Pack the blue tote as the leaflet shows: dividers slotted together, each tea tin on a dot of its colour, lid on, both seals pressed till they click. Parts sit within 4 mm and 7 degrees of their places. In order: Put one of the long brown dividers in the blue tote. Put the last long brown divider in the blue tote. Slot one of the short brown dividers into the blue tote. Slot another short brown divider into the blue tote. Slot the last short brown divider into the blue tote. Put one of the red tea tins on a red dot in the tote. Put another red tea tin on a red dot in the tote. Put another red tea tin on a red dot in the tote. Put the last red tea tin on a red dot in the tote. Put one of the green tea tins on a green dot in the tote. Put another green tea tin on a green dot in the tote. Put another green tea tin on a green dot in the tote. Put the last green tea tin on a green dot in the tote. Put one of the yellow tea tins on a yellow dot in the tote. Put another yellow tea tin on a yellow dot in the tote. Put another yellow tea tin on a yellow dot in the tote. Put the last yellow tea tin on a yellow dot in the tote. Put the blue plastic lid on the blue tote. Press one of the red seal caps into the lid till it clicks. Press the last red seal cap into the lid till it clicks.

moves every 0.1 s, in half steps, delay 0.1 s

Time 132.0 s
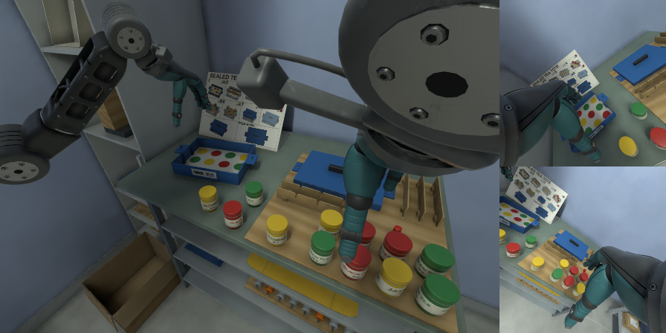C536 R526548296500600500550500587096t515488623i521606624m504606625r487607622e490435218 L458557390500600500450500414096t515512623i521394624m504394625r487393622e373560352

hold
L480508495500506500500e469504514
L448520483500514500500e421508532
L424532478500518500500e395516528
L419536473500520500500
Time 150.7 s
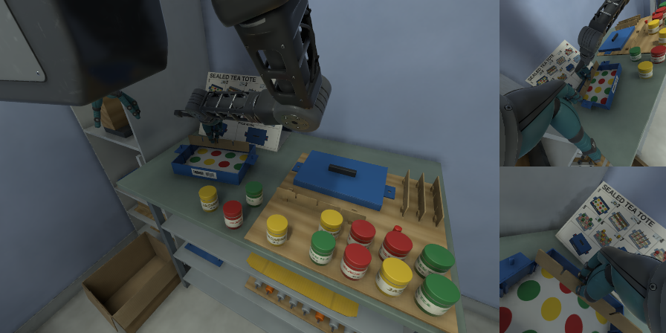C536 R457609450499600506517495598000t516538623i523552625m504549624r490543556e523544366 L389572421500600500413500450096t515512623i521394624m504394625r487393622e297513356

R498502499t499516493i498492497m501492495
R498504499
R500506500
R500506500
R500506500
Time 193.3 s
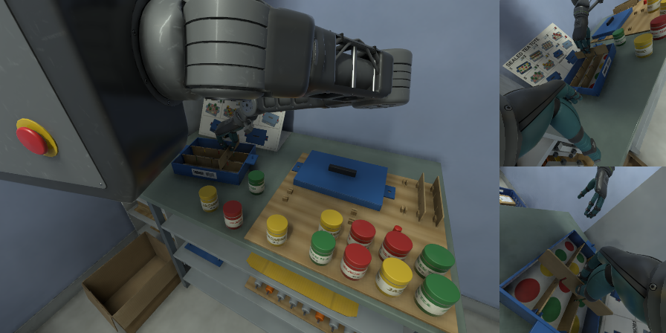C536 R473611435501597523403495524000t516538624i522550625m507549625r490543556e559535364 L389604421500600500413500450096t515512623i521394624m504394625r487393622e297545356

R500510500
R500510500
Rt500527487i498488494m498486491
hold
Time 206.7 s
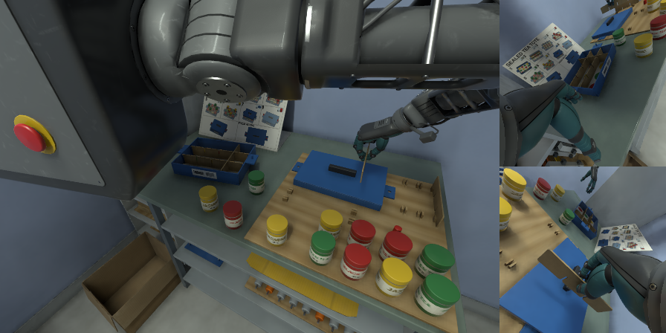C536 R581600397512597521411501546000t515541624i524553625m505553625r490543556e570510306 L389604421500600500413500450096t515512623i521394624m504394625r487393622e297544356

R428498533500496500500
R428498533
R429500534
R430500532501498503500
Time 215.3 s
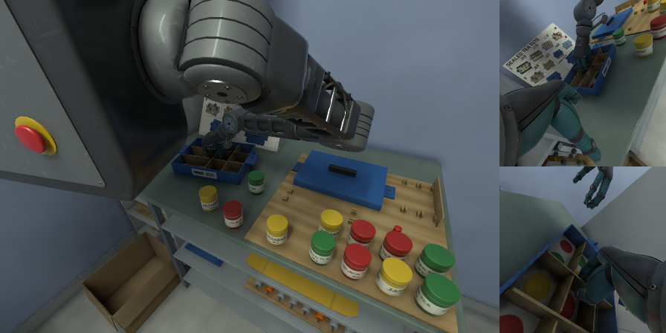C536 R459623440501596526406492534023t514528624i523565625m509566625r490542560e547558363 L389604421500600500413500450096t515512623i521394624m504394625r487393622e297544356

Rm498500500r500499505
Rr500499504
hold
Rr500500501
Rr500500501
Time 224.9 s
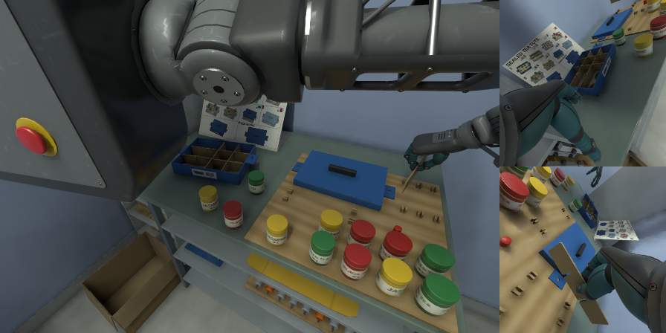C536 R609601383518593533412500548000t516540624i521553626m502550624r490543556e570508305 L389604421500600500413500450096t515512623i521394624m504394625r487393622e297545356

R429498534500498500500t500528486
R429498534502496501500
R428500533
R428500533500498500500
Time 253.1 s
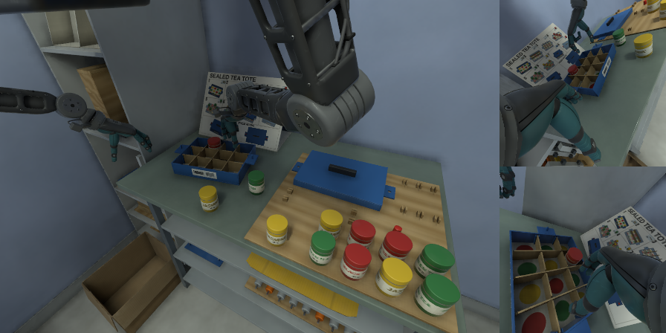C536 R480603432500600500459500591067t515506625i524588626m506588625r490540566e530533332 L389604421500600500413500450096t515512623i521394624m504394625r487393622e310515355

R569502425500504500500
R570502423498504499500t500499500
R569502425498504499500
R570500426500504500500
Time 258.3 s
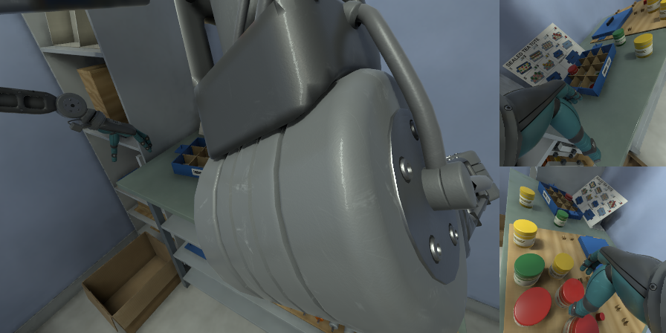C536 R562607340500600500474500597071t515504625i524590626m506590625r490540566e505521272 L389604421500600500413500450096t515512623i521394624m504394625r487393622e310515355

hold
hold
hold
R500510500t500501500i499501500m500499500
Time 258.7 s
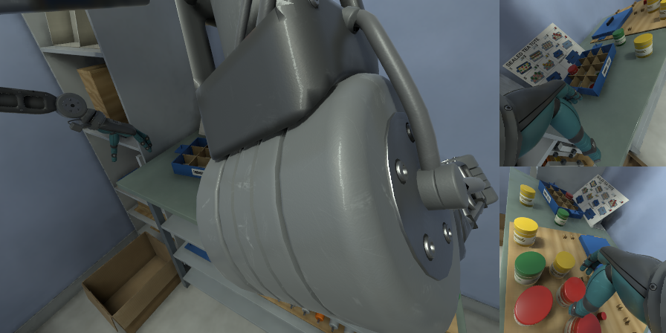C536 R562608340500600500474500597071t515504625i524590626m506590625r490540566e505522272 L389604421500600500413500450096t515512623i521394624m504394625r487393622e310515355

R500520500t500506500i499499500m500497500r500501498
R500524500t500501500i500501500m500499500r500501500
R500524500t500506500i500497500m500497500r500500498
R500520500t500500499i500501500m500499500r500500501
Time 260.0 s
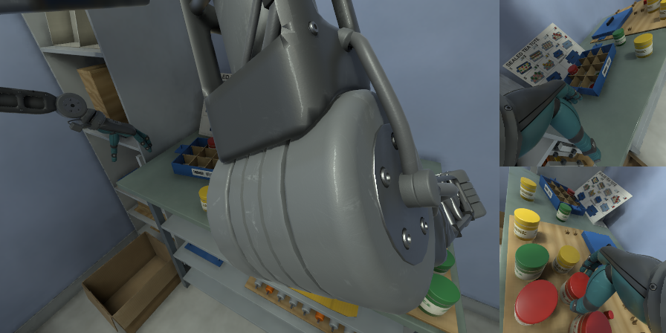C536 R562615340500600500474500597059t515510625i523585626m506582625r490540566e506524275 L389604421500600500413500450096t515512623i521394624m504394625r487393622e310515355

Rt500504500i500497500m500495500
Rt500504500i500496500m500495500
Rt500499500i500496500m500499500
Ri500495500
Ri500495500
Ri500494500
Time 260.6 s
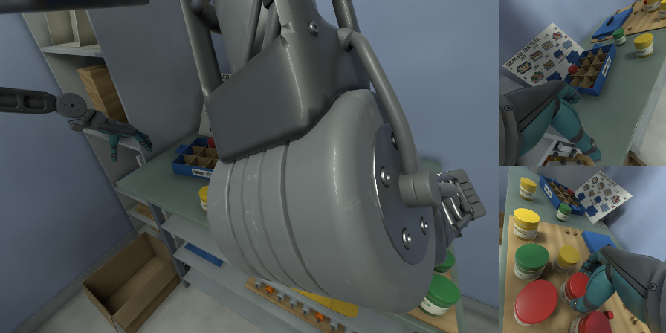C536 R562614340500600500474500597052t515511625i523578626m506578626r490540566e506524275 L389604421500600500413500450096t515512623i521394624m504394625r487393622e310515355

Rt500503500i500498500m500498500
Rt501509499i500497499m500496499r500500499
R500498500t501515498i500495498m500494498r500500497
R500486500t501516498i499493499m500493498
R500472500t501516498i499491499m500492498r500500497
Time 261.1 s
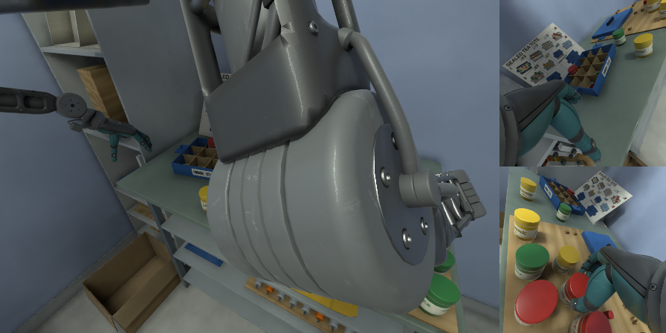C536 R562614340500600500474500597048t515514624i524577625m506576625r490540564e506524275 L389604421500600500413500450096t515512623i521394624m504394625r487393622e310515355

R500456500r500500497
R500442500
R500428500r500500497
R496424504e488478474
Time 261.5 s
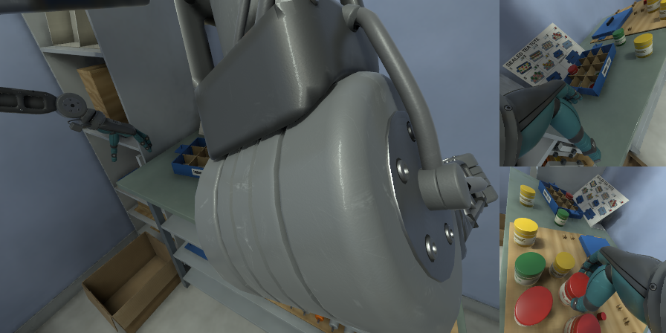C536 R562604340500600500474500597048t515514624i524576626m506576625r490540561e505519269 L389604421500600500413500450096t515512623i521394624m504394625r487393622e310515355

R477444524r500501497
R453472546500498500500
R441490560500496500500
R439496564500496500500r500501498
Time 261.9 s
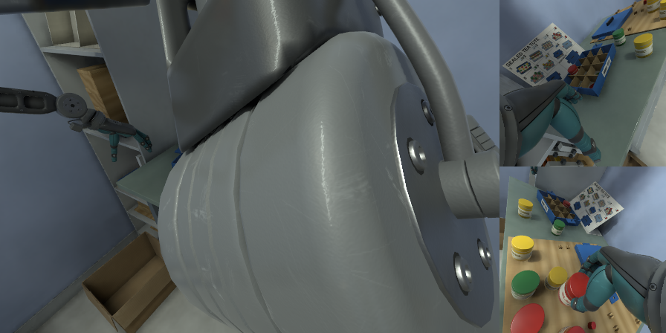C536 R555594347501600500473501596048t515513624i524576626m506576625r490541557e501518268 L389604421500600500413500450096t515512623i521394624m504394625r487393622e310515355

R441500565502496501500
R439500564502496501500
R439498564500496500500
R439498564500496500500
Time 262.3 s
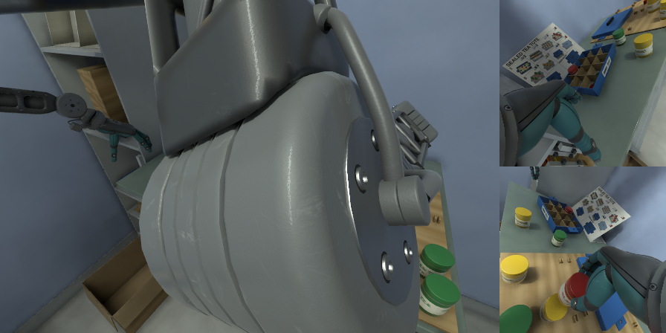C536 R542594360500600500470500595048t515513624i524576626m506576625r490542556e499522271 L389604421500600500413500450096t515512623i521394624m504394625r487393622e310516355

R439498564e499518520
R439498564502496501500e509514518
R439500564500496500500
R438500563500496500500
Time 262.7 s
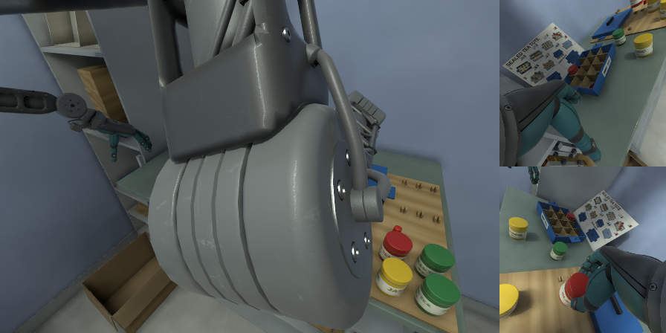C536 R529593374500600500467500595048t515513624i524576626m506576625r490542556e499526276 L389604421500600500413500450096t515512623i521394624m504394625r487393622e310516355

R435500564
R438498563502496501500e516520530
R439498564500496500500
R442498563500496500500
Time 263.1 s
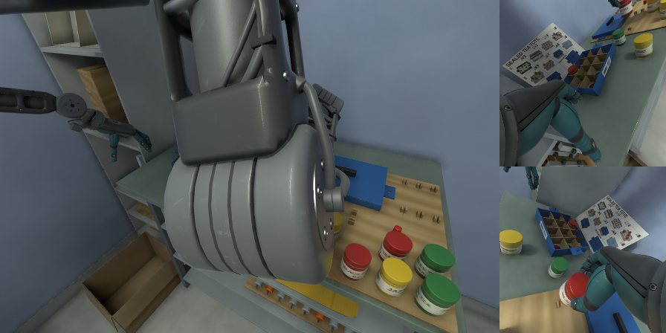C536 R515593388501600500465500594048t515513624i524576626m506576625r490542556e500531283 L389604421500600500413500450096t515512623i521394624m504394625r487393622e310516355

R435498564501496503500e503524544
R438498563500496500500e516520544
R443500561500496500500
R439502564502496501500e512520553
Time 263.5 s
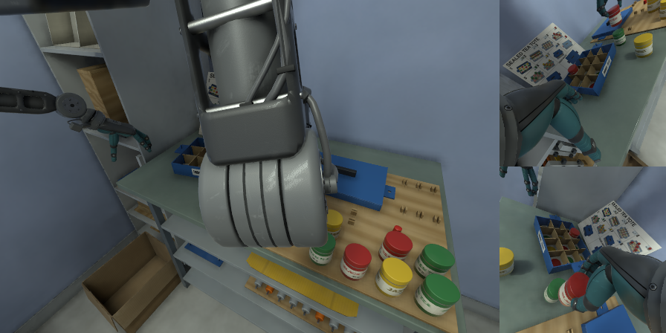C536 R502593401501600499462501593048t515513624i524576626m506576625r490542556e501536293 L389604421500600500413500450096t515512623i521394624m504394625r487393622e310516355

R437500565502496501500
R440498562500496500500e508518560
R438498563500496500500e509518563
R439500564500496500500e513514564
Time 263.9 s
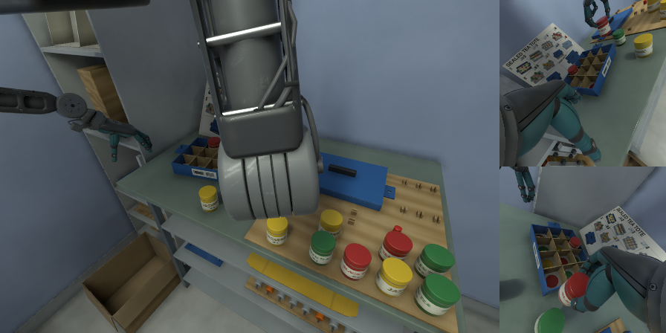C536 R489593415500600500460500591048t515513624i524576626m506576625r490542556e503540306 L389604421500600500413500450096t515512623i521394624m504394625r487393622e310516355

R438500563e511512568
R438498561502496501500e516506571
R441498560502496501500e512504571
R445500557500496500500e511502572
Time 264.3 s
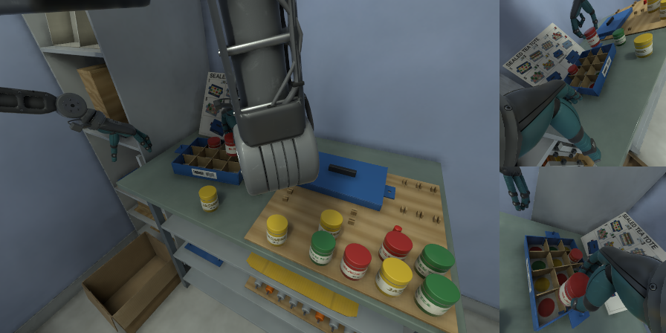C536 R476593428500600500457500590048t515513624i524576626m506576625r490542556e505542321 L389604421500600500413500450096t515512623i521394624m504394625r487393622e310515355

R452508548e513498564
R466516537502498501500e514496549
R484524519
R496526504
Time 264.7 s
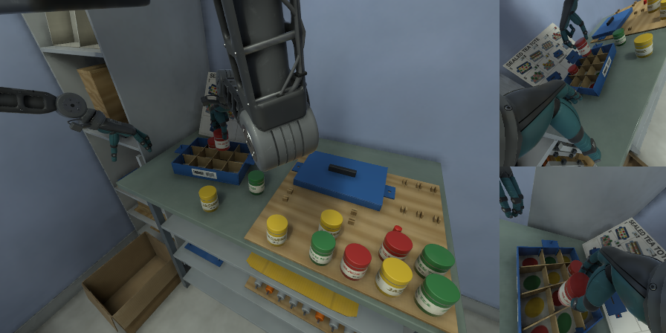C536 R467596438500600500455500590048t515514624i524576626m506576625r490542556e507542332 L389604421500600500413500450096t515512623i521394624m504394625r487393622e310516355

R498516499
hold
R500498500500500500500
hold
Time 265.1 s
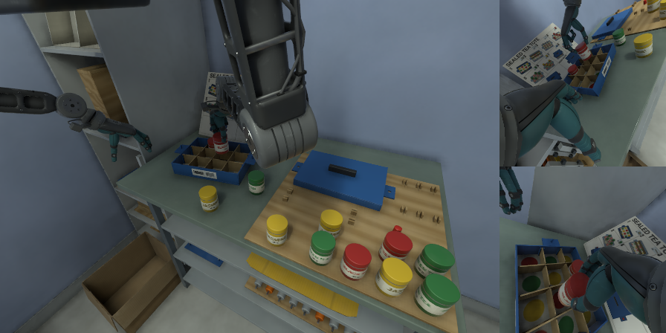C536 R467599438500600500455500590048t515514624i524576626m506576625r490542556e507542332 L389604421500600500413500450096t515512623i521394624m504394625r487393622e310516355

R500502500
R502508501
R499514502
R499518502
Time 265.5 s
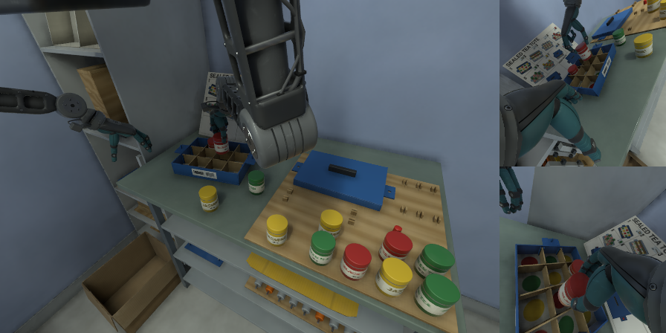C536 R467600438500600500455500590048t515514624i524576626m506576625r490542556e506542332 L389604421500600500413500450096t515512623i521394624m504394625r487393622e310516355

R499520502
R501524503
R502528501
R500530500e513496511
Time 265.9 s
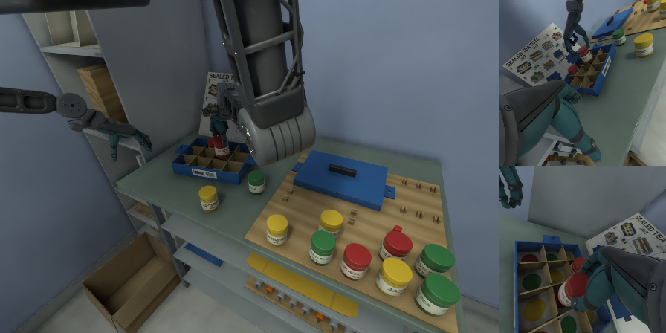C536 R467605438500600500455500590048t515514624i524576626m506576625r490542556e506542333 L389604421500600500413500450096t515512623i521394624m504394625r487393622e310516355

R500532500e522494515
R504530500
R501524498
R498520499
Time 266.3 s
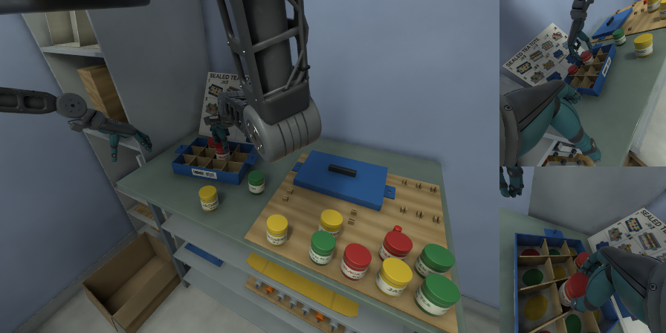C536 R467611438500600500455500590048t515514624i524576626m506576625r490542556e508541335 L389604421500600500413500450096t515512623i521394624m504394625r487393622e310516355

R500518500
R500514500
R500510500
R500504500
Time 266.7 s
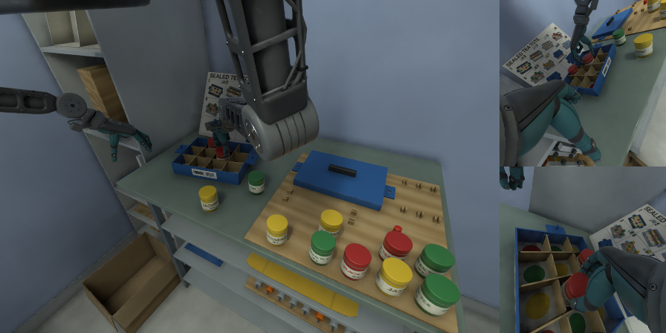C536 R467615438500600500455500590048t515514624i524576626m506576625r490542556e508541336 L389604421500600500413500450096t515512623i521394624m504394625r487393622e310516355

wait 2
R500502500t500512499i499494499m500495499r500501500
Rt500504500i500498500m500498500
Rt500499500i500501500m500501500r500499500
Rt500497500i500503500m500503500r500499500
Rt500495500i500505500m500505500
Rt500491500i500511500m500512500r500499504
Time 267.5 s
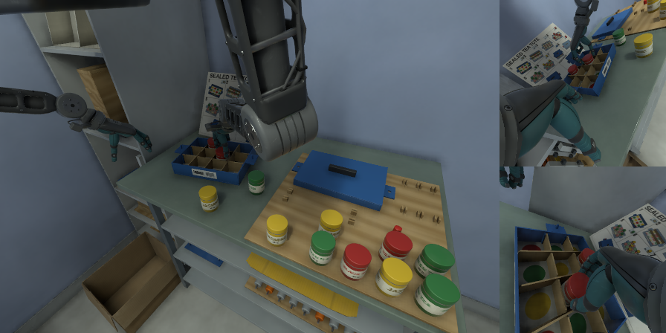C536 R467615438500600500455500590053t515511624i524579626m506578625r490542556e507541336 L389604421500600500413500450096t515512623i521394624m504394625r487393622e310516355

Rt500495500i500509500m500509500r500499507
Rt500498500i500505500r500499508
Rt500501500r500499506
hold
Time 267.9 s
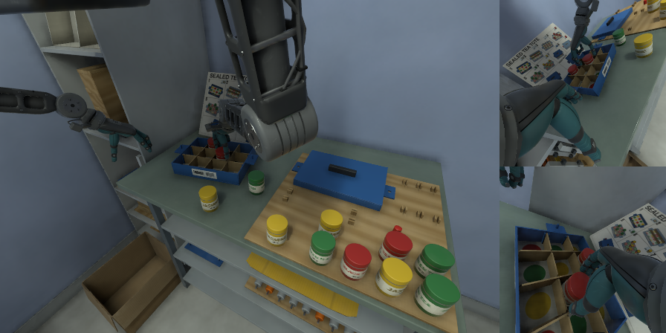C536 R467616438500600500455500590068t515505624i524588626m506588625r490541563e507541336 L389604421500600500413500450096t515512623i521394624m504394625r487393622e310516355

Rt500501500r500500502
hold
hold
R500486500
R500470500
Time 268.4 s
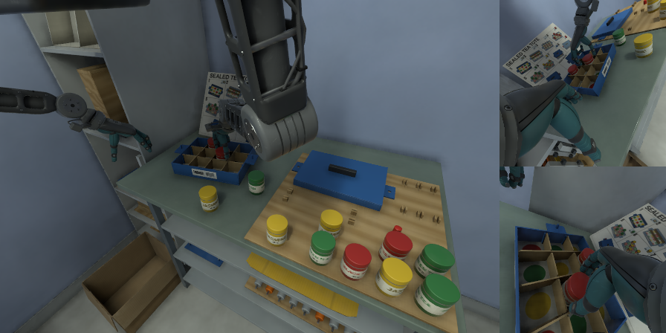C536 R467615438500600500455500590067t515506624i524588626m506588625r490540566e508541336 L389604421500600500413500450096t515512623i521394624m504394625r487393622e310516355

R500454500
R505448494
R523458471
R540476446498502499500
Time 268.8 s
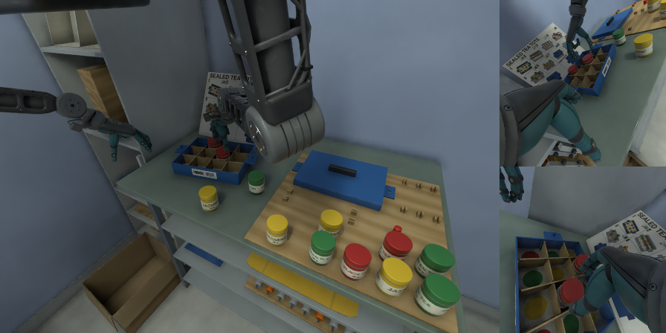C536 R469605436500600500456500590067t515506624i524588626m506588625r490540566e511541331 L389604422500600500413500450096t515512623i521394624m504394625r487393622e310515355

R554492427498504499500
R559498422500504500500
R560500420500504500500
R560500420500504500500t500499500
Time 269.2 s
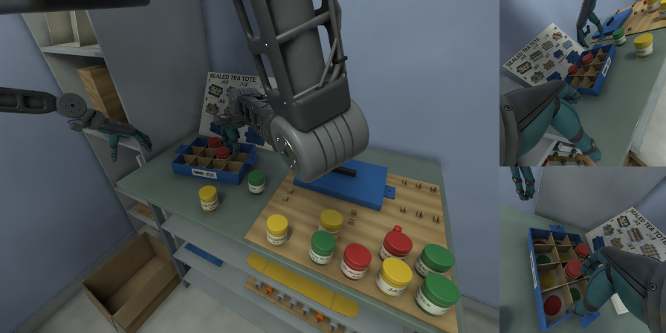C536 R481603420501600500458500591067t515506624i524588626m506588625r490540566e521537315 L389604421500600500413500450096t515512623i521394624m504394625r487393622e310515355

R558502419499504502500
R560502420500504500500i500501500m500501500
R560500420500504500500
R558500419500504500500
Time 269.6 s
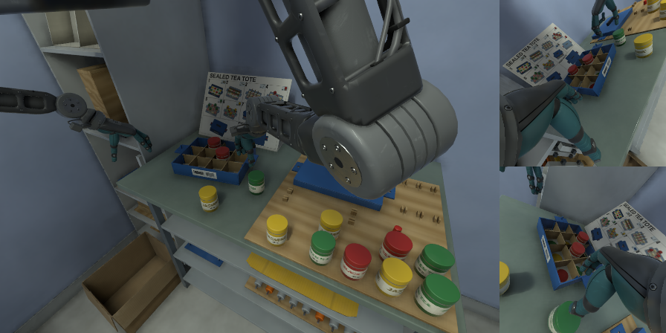C536 R493604402500600500461500592068t515505624i524588626m506588625r490540566e532527299 L389604421500600500413500450096t515512623i521394624m504394625r487393622e310515355

R560500420500504500500
R560500420498504499500
R560502420498504499500
R561502418500504500500t500499500
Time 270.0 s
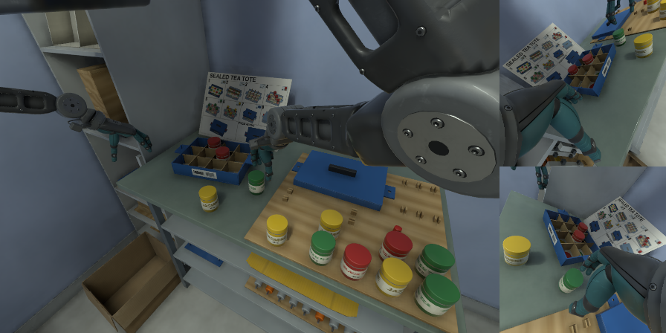C536 R506603385501600500464500593068t515505624i524588626m506589625r490540566e541514287 L389604421500600500413500450096t515512623i521394624m504394625r487393622e310515355

R559502418500504500500
R559500418500504500500
R558500419500504500500
R559500422498504499500i500501500m500501500
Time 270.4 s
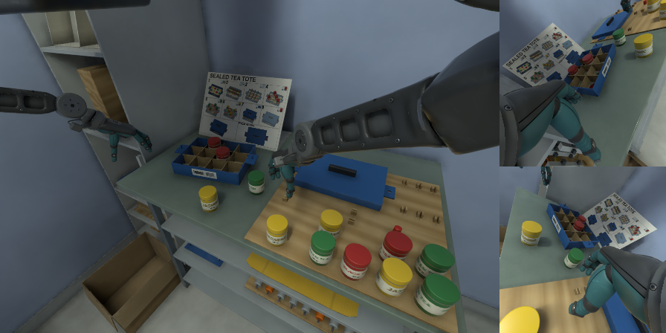C536 R519603367500600500467500594069t515505624i524588626m506589625r490540566e549497280 L389604421500600500413500450096t515512623i521394624m504394625r487393622e310515355

R559502422498504499500
R556502427500504500500
R537502453
R512500484e497492492
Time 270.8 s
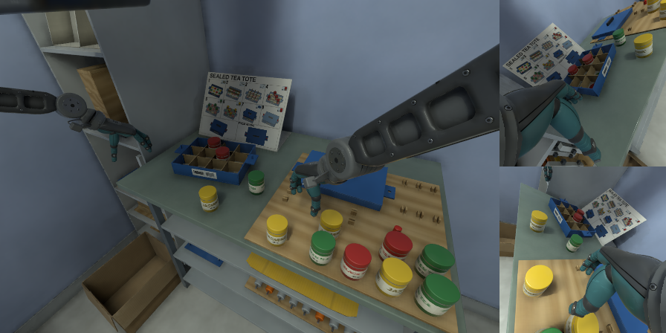C536 R530604353500600500469500595070t515505624i524589626m506589625r490540566e553484278 L389604421500600500413500450096t515512623i521394624m504394625r487393622e310515355

hold
Re487508489
hold
Re485510486
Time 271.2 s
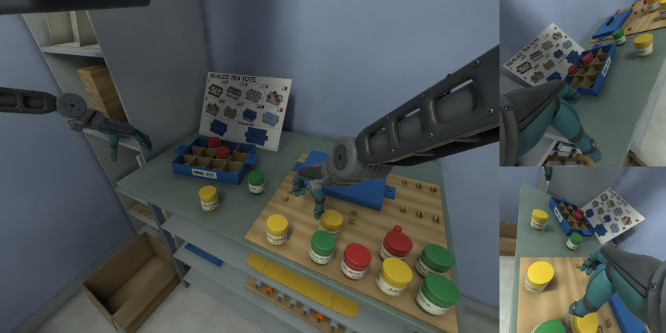C536 R530603353500600500469500595070t515505624i524589626m506589625r490540566e551485276 L389604421500600500413500450096t515512623i521394624m504394625r487393622e310515355

Re480512481
Re477514479
Re472516480
Re463520475
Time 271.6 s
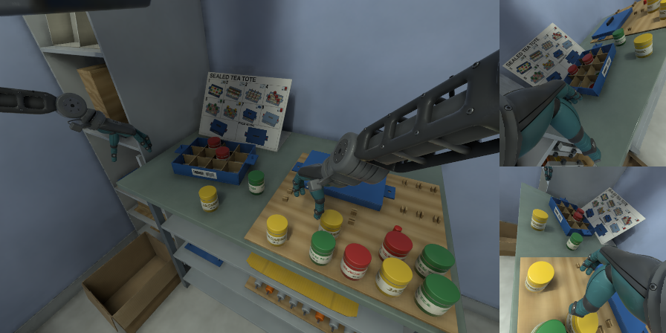C536 R530604353500600500469500595070t515505624i524589626m506589625r490540566e547488272 L389604421500600500413500450096t515512623i521394624m504394625r487393622e310516355

Re454526471
Re444532468
Re437536469
R500500500e429538472
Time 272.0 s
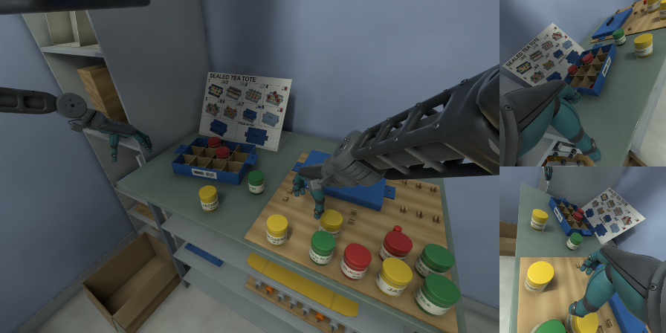C536 R530603353500600500469500595070t515505624i524589626m506589625r490540566e539492267 L389604421500600500413500450096t515512623i521394624m504394625r487393622e310516355

Re425542476
Re422544481
Re421544488
Re419544496
